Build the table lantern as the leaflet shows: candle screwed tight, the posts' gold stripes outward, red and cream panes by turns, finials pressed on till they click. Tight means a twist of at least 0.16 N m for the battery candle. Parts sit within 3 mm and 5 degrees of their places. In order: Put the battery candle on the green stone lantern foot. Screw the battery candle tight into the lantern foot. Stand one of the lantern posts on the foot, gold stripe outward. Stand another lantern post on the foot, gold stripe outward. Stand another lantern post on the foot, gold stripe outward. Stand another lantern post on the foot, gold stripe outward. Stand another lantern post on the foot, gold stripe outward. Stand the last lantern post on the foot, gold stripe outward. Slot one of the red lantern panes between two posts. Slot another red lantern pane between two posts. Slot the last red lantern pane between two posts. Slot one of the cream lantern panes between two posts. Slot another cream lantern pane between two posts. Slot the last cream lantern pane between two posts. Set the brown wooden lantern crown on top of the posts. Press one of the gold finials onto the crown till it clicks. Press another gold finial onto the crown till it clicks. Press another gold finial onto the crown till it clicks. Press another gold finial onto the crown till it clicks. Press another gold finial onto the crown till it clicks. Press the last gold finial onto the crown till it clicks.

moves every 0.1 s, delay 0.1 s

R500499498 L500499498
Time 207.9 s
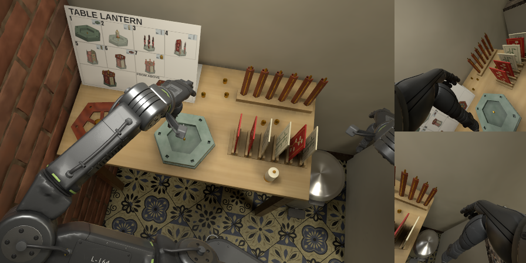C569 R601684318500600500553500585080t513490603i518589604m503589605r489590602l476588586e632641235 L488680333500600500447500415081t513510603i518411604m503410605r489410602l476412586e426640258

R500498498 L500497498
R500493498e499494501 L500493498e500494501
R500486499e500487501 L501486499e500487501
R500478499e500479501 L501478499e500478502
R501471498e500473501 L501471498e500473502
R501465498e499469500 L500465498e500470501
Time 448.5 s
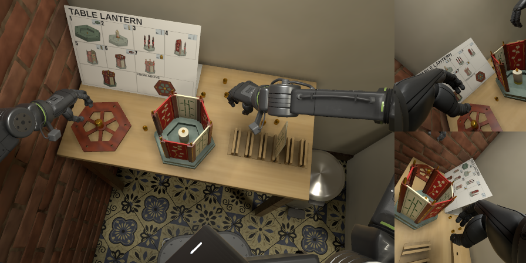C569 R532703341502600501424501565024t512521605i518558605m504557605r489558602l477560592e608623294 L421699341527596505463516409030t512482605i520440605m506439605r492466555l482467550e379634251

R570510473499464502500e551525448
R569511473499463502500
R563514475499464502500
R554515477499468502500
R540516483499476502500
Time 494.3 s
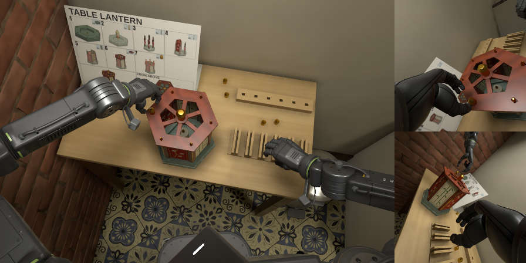C569 R550715311485597521428474565024t512521604i517558606m503558605r490558602l477560592e631641257 L465697345501600499435500424030t513483605i520440606m505440605r492466556l482467550e395636279

hold
hold
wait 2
B502499505
B510496518
B520492536
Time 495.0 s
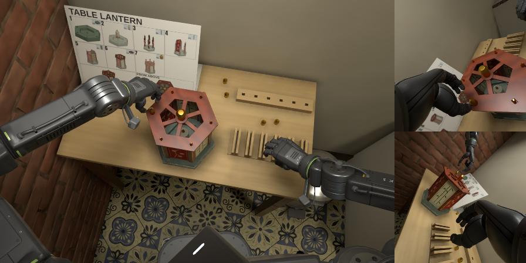C569 R549715311485597521428474565024t512521604i517558606m503558605r490558602l477560592e631641258 L465697345501600499435500424030t513483605i520440606m505440605r492466556l482467550e395636279

B528489552
B532488560
B533488560
B529489553
L499498495 B521492539
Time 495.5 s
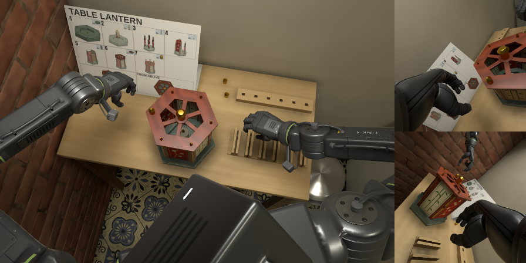C569 R533716334481597517417475549024t512521604i517558606m503558605r490558602l477560592e623641300 L444697351501600499451500413030t513483605i520440606m505440605r492466556l482467550e388636271

B510496520
hold
hold
hold
hold
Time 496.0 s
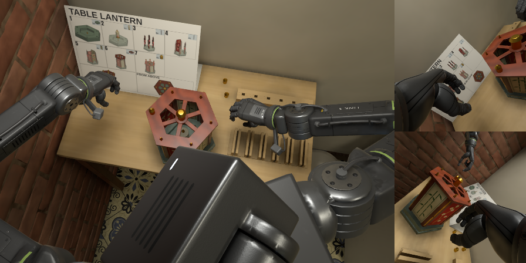C569 R529715338480596517414474545024t512521604i517558606m503558605r490558602l477560592e621641307 L439696350501600500456500410030t513483605i520440606m505440605r492466556l482467550e387636269

hold
hold
hold
hold
hold
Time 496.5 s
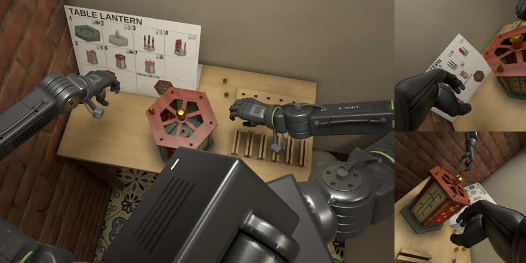C569 R528715339480597516414474545024t512521604i517558606m503558605r490558602l477560592e621641307 L438697351501600499456500410030t513483605i520440606m505440605r492466556l482467550e387636269

Rt500495501i501507501m500504500r500498499
Rt500484502i502516502m501513502r500486491l502492497
Rt501475500i502525500m502524501r501477475l505477485
Rt501475498i502523498m502526500r502479460l505474470
Rt501483497i501515497m502519498r501490465l502483464
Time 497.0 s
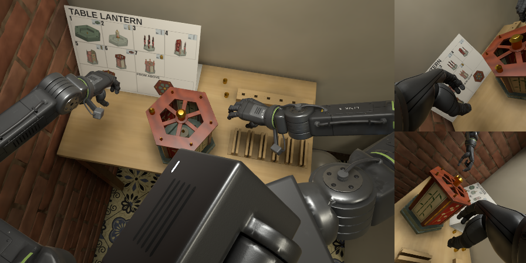C569 R528715339480597517414474545062t512502606i519579607m504575607r491538585l481543583e621641307 L438697351501600499456500410030t513483605i520440606m505440605r492466556l482467550e387636269

Rt500491498m501510498r500498482l501495474
Rr500500496l500501488
Rr500500498
R502502501500501500500t500508501i500496501m500495500r500501497l500500498 L497500497500500499500
R509507503499505499500t500512501i500490501m500489500 L488501492501499495500
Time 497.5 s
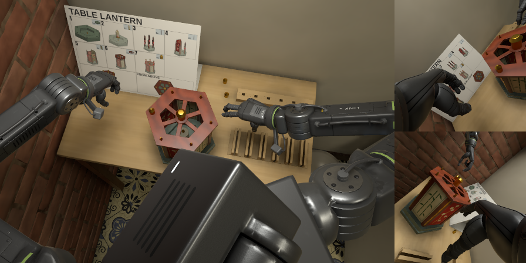C569 R529715339480597517415474545080t513491604i520588605m505589605r491533557l482533551e621641307 L438697351501600499456500410030t513483605i520440606m505440605r492466556l482467550e387636269

R519515507498511497500t500512501i500487501m500487500 L477503485502498490500
R532524513496518495500t500512500i500489500m500488500 L463505477503497485500
R543533518494524494500t500512500i500490500m500488500 L456505473504496482500
R552540522492529493500t500513500i500490500m500488500 L456505474504496482500
R558545525491532493500t500511500i500489500m500488500 L464504480504497485500
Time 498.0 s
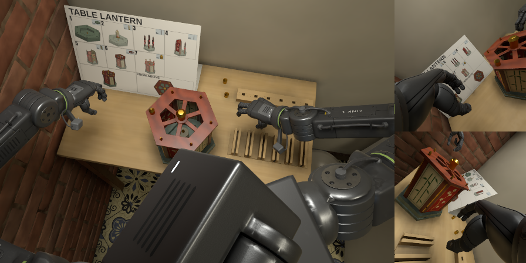C569 R541725344489598514426482565045t513511605i520570606m505569605r491534556l482532550e621642305 L427698343519598503460510409030t513483605i520440606m505440605r492466556l482467550e381639255

R561547526490534494500t500504500i500494500m500495500 L478503488
R560547526490534495500t500503500i500494500m500496500 L489501494
R555545524490530496500t500501500i500498500m500499500
R545541519492525497500i500498500r500500499
R532533513494518497500r501500500
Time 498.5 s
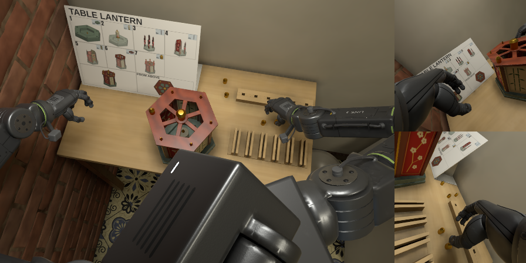C569 R563743353498600503458497591032t513517605i520561606m505562605r491534555l482532550e620646306 L421699341527596505462516409030t513483605i520440606m505440605r492466556l482467550e380641249

R520524507497512498500t500501500m500499500
hold
R504506501
hold
hold
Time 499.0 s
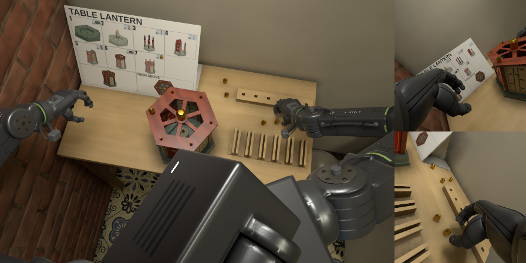C569 R568749355500600500468500595030t513517605i520561606m505561605r492534555l482532550e619649307 L421699341527596505462515409030t513483605i520440606m505440605r492466556l482467550e380640249

Rr499500500
hold
hold
hold
L501500499
hold
hold
L501499499
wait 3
R500504500
R500509501
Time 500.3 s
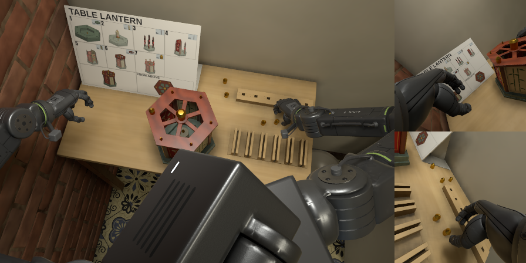C569 R568749355500600500468500595030t513517605i520561606m505561605r491534555l482532550e619649307 L421699341527596505462515409030t513483605i520440606m505440605r492466556l482467550e380641249

R499516501e492509508
R499521502e490514508
R499524501e489516508
R500524501
R500519500
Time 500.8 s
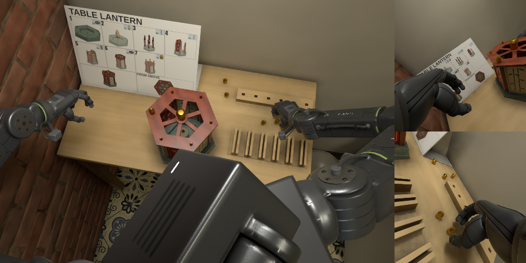C569 R567757356500600500467500595030t513517605i520561606m505561605r491534555l482532550e615654310 L421699341527596505462515409030t513483605i520440606m505440605r492466556l482467550e380641249

R500513499
R500507499
hold
hold
Rt500503500i500496500m500497500
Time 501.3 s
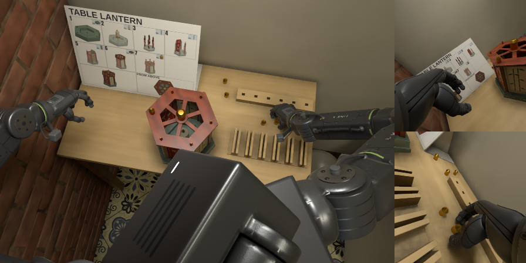C569 R567760356500600500468500595030t513517605i520561606m505561605r491534555l482532550e614657310 L421699341527596505462515409030t513483605i520440606m505440605r492466556l482467550e380641249

Rt500505500i500494500m500495500
Rt500505500i500494500
Rt500505500i500493500m500495500
Rt500505500i500493500m500495500
Rt500504500i500493500m500495500
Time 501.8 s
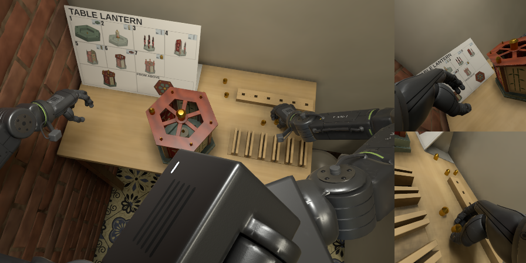C569 R567760356500600500468500595016t513524605i520552606m505554605r491534555l482532550e614657310 L421699341527596505462515409030t513483605i520440606m505440605r492466556l482467550e380641249

Rt500505500i500493499m500495500
Rt500501500i500497499m500495500
Ri500499499m500495500
Rt500503499i499498499m500500499
Rt500506498i499497499m500500499r500500499
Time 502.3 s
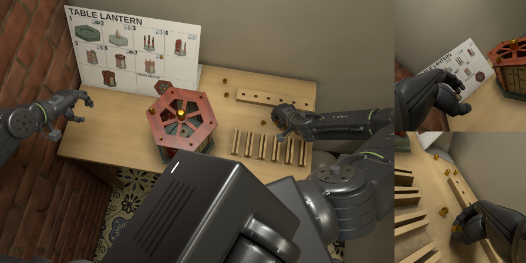C569 R567760356500600500468500595011t513525605i520548605m505548606r491534555l482532550e614657310 L421699341527596505462515409030t513483605i520440606m505440605r492466556l482467550e380641249

R500498499t500506499l501501499
R500495499r500500498
R500490499
R500486499
R500484499
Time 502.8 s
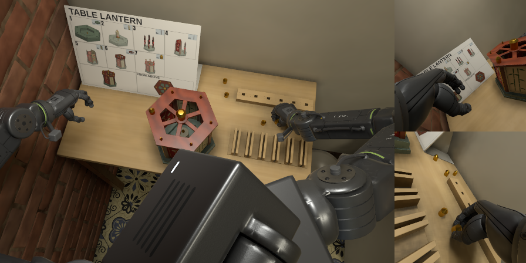C569 R567758356500600500468500595010t512526605i520548605m505550605r491534554l482533549e615655310 L421699341527596505462515409030t513483605i520440606m505440605r492466556l482467550e380641249

R501484499
R500486499
R501489499
R500492499
hold
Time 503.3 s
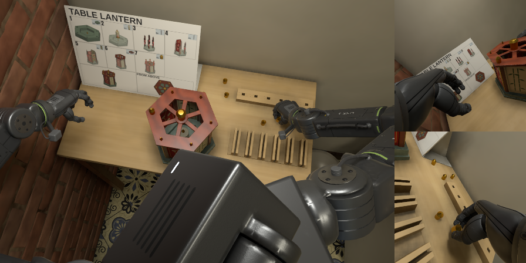C569 R567754356500600500468500595010t512526605i520548605m505550605r491534554l482533549e616652309 L421699341527596505462515409030t513483605i520440606m505440605r492466556l482467550e380641249

hold
hold
hold
R495492498500498500500
R489483497500496500500
R479470495500494500500t502504499i500497500l500500499
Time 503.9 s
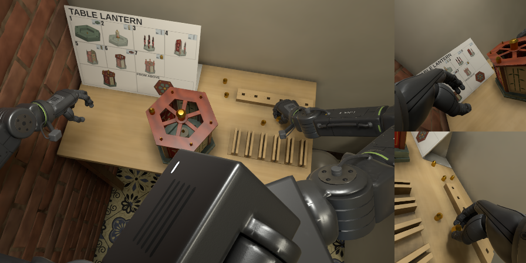C569 R566751356500600500466500594010t512526605i520548605m505550605r491534554l482533549e617651309 L421699341527596505462515409030t513483605i520440606m505440605r492466556l482467550e380641249

R470459493500492500500
R462449491500489500500
R458442490500488500500
R456439489500487501500
R455438488499486501500
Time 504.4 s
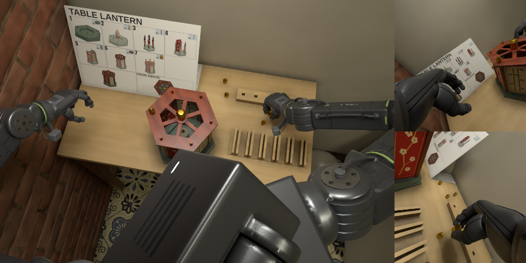C569 R553733353500600501454500589010t513526605i521548606m505550605r491534553l482533548e619644308 L421699341527596505462515409030t513483605i520440606m505440605r492466556l482467550e380641249

R454439488499486501500
R452441487500485500500e494489512
R449447483500485500500
R445454480500484500500
R440464475499483500500
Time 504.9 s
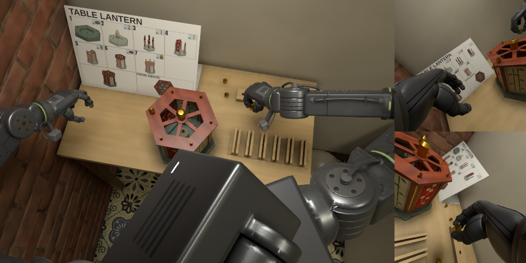C569 R536713349500600501440500580010t513526605i521548606m505550605r491534553l482533548e618640311 L421699341527596505462515409030t513483605i520440606m505440605r492466556l482467550e380640249

R436471471499482500500
R433476469500481501500
R433478468500481501500e452509543
R432480467500482501500
R431483468500484501500
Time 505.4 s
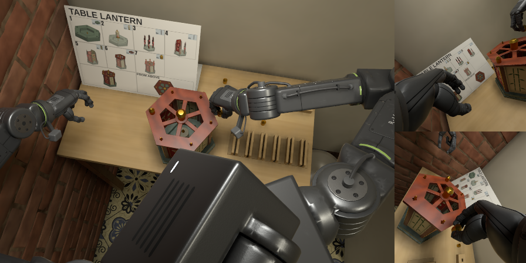C569 R508701338500600500421500562010t513526605i521548606m505550605r491534553l482533548e601644328 L421699341527596505462515409030t513483605i520440606m505440605r492466556l482467550e380640249

R430489469500488501500
R430494470500492501500
R433499472500495501500e424515525
R439503475
R452508481
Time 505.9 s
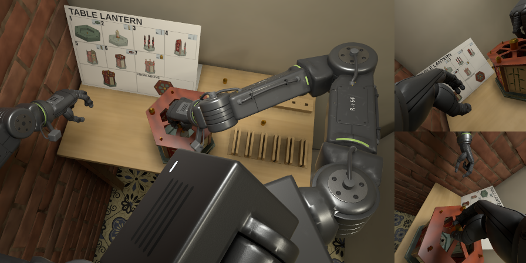C569 R484699329500600500415500552010t513526605i521548606m505550605r491534553l482533548e579649339 L421699341527596505462515409030t513483605i520440606m505440605r492466556l482467550e380640249

R466512486
R481513491
R492511496 L502499499
R498508498
hold
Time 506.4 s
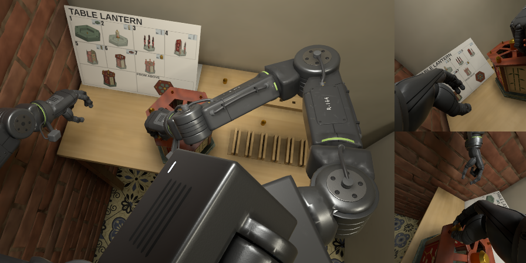C569 R472703324499600500414499552010t513526605i521548606m505550605r491534553l482533548e563654342 L421699341527596505462516409030t513483605i520440606m505440605r492466556l482467550e380640249

hold
hold
Rt500503499i499497499
hold
hold
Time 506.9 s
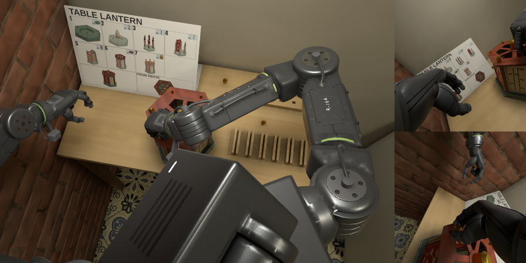C569 R472704324499600500414499552010t513526605i520548606m505550605r491534553l482533548e563655341 L421699341527596505462516409030t513483605i520440606m505440605r492466556l482467550e380640249

hold
R502499499
R503499500
hold
hold
hold
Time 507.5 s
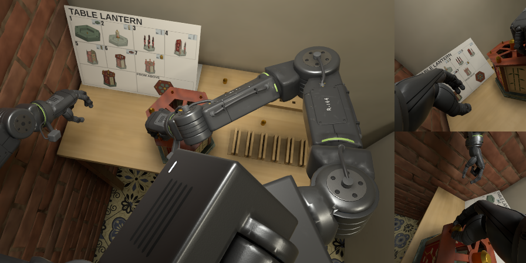C569 R473704325499600500414499552010t513526605i520548606m505550605r491534553l482533548e564655341 L421699341527596505462516409030t513483605i520440606m505440605r492466556l482467550e380640249

hold
R501500499
R500500498
R500501498
hold
R501502499
R501503499
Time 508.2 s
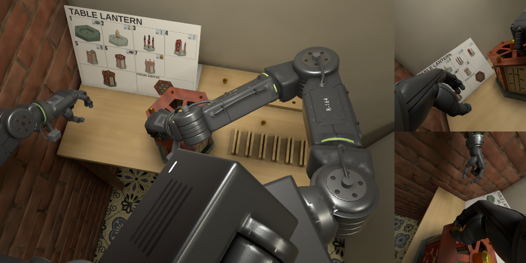C569 R472705324499600500414499552010t513526605i520548606m505550605r491534553l482533548e563655341 L421699341527596505462516409030t513483605i520440606m505440605r492466556l482467550e380640249

R501505499
R501505499
hold
hold
hold
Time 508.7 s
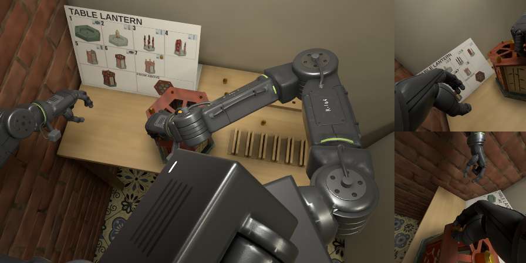C569 R472706324499600500414499552010t513526605i520548606m505550605r491534553l482533548e563656341 L421699341527596505462516409030t513483605i520440606m505440605r492466556l482467550e380640249

hold
R502501499t501508498i499495498m500497499r500501499
R502503500t501512497i499493497m499495498r500500498l500500498
R502504500
R502505500r500500498
R501505499m500495498r500500498l501501498
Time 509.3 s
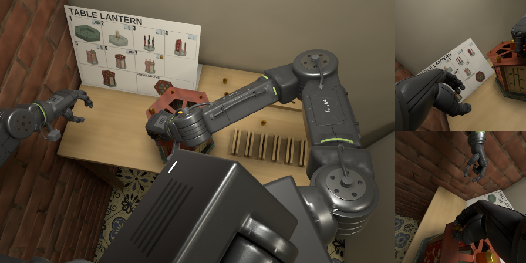C569 R472707324499600500414499552007t512528604i521547605m505549605r492534551l482533546e564657340 L421699341527596505462516409030t513483605i520440606m505440605r492466556l482467550e380640249

R501504499i498494498r500500498
R501504499
Rr500501498l500500498
hold
hold
R502501500
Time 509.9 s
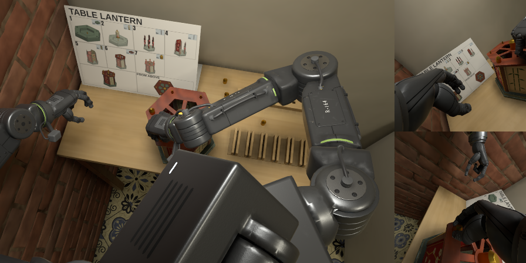C569 R472708324499600500414499552007t512528605i521546605m505549605r492534548l482534543e564658340 L421699341527596505462516409030t513483605i520440606m505440605r492466556l482467550e380640249

R502499500t503511497r500501499l500501500
R502497500
R501496500
R501496499
hold
hold
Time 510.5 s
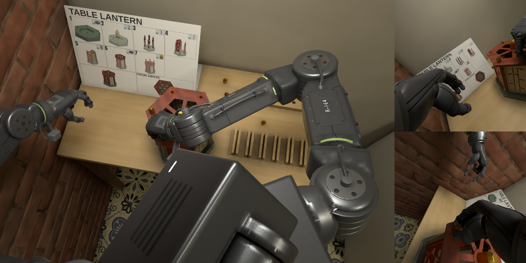C569 R472708324499600500414499552007t512528605i521547606m505549605r492535547l482535543e564657340 L421699341527596505462515409030t513483605i520440606m505440605r492466556l482467550e380640249

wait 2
R501500499
R501501500
hold
R502501499t502508498i498495498m500496499
Rt501503499i499498499m500499499
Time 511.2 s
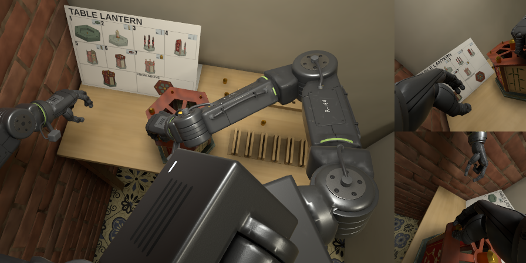C569 R472708324499600500414499552007t512528605i521547606m505549605r492535547l482535543e564657340 L421699341527596505462516409030t513483605i520440606m505440605r492466556l482467550e380640249

Rt500499500i500501500m500501500
Rt500499500i500501500m500502500
Rt500498500i500502500m500502500
Rt500498500i500502500m500503500
Rt500495500i500507500m500506500r500500501l500499501
Rt500492500i500512500m500509500r500500503l500500502
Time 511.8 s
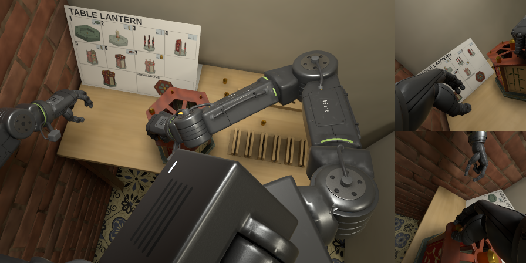C569 R472708324499600500414499552013t512525605i521550606m505552605r492535547l482535543e564658340 L421699341527596505462516409030t513483605i520440606m505440605r492466556l482467550e380640249

Ri500510500r500499503l500498504
Rt501496500r500499506l500499503
Rr500499504
Ri499500500r500499504l501499502
Rr500500502l501499502
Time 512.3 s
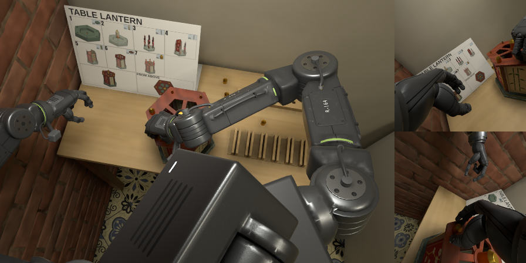C569 R472708324499600500414499552030t513518605i521561606m505561605r492534554l481533547e564658340 L421699341527596505462516409030t513483605i520440606m505440605r492466556l482467550e380640249

Rl501499502
hold
Rl500500501
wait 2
R501493500
R501486500
R504476504e502482506
R508470510
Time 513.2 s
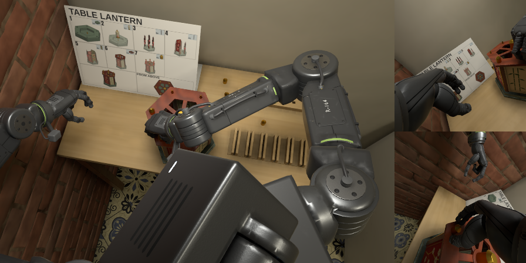C569 R472706324499600500414499552030t513517605i520561606m505561605r492534555l482532550e564656341 L421699341527596505462516409030t513483605i520440606m505440605r492466556l482467550e380640249

R516468523
R524471536
R532476550
R538483560500501499500
R542491566
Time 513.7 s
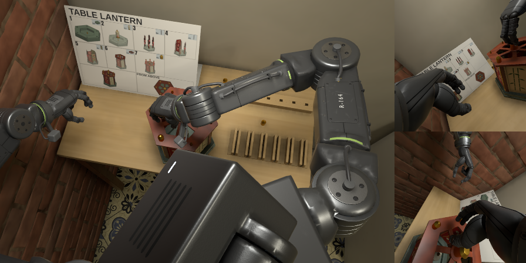C569 R479695336499600500414499552030t513517605i520561606m505561605r492534555l482532550e576646341 L421699341527596505462516409030t513483605i520440606m505440605r492466556l482467550e380641249

R543500568
R542512567e534489488
R540523565
R539533564501501500500
R539539562501502500500
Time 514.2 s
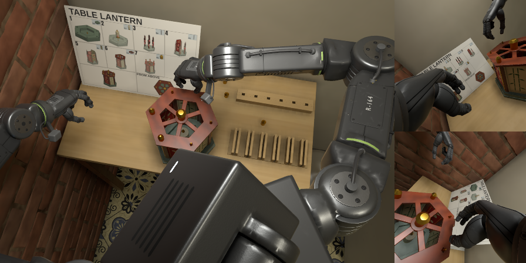C569 R495698362500600499415500552030t513517605i520561606m505561605r492534555l482532550e589642337 L421699341527596505462516409030t513483605i520440606m505440605r492466556l482467550e380641249

R538545558501503500500
R538550553501504500500
R537557546501505500500
R537562540501507500500
R536567535501508500500
